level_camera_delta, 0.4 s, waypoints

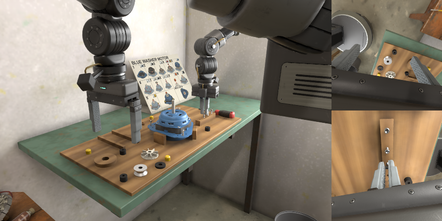R 172 367 1068, 0 100 0, 89 0 -46, 8. L -118 225 522, 0 100 0, -84 0 54, 110. Base. Camera 430, 0 32 95, 100 1 0

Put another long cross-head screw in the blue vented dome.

R500500500500500500497 L500500500 B500500500
